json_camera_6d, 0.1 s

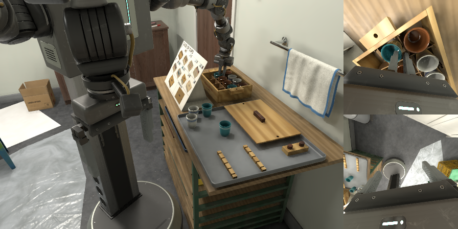R -88 65 450, 7 85 53, -70 42 -58, 110. L 318 -256 1590, -2 82 58, 86 31 -41, 15. Base. Camera 718, -7 -85 -53
{"right": {"position": [-0.088, 0.065, 0.450], "rotation": [0.714, 0.331, -0.617, -0.697, 0.418, -0.583], "gripper": 0.110}, "left": {"position": [0.318, -0.256, 1.590], "rotation": [0.509, -0.486, 0.710, 0.861, 0.309, -0.405], "gripper": 0.015}, "base": [0.000, 0.000, 0.000]}

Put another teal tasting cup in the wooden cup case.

{"right": {"position": [-0.088, 0.065, 0.450], "rotation": [0.714, 0.331, -0.617, -0.697, 0.418, -0.583], "gripper": 0.110}, "left": {"position": [0.318, -0.263, 1.587], "rotation": [0.509, -0.487, 0.710, 0.861, 0.309, -0.405], "gripper": 0.015}, "base": [0.000, 0.000, 0.000]}
